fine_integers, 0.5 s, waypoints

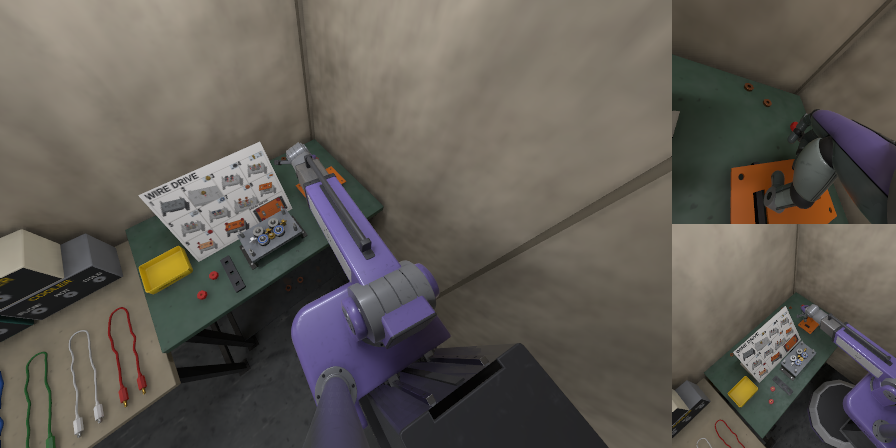R 706 -62 75, -1 1 -100, 87 -49 -1, 24, tips 16 18 106, 16 78 105, 6 36 86, -8 32 78, -18 32 70. Base. Camera 16 140 826, 45 -23 -86, -46 -89 0
70585,-6168,7489,-27062,-15737,141,2377,1609,1828,10649,1622,7820,10512,610,3590,8649,-840,3152,7802,-1835,3222,7026,0,0,0

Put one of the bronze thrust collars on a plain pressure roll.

85351,-7949,3045,-27627,-14877,-45,2354,1627,1770,10646,1616,7794,10508,609,3604,8671,-841,3142,7765,-1795,3260,7026,22,-3,-1
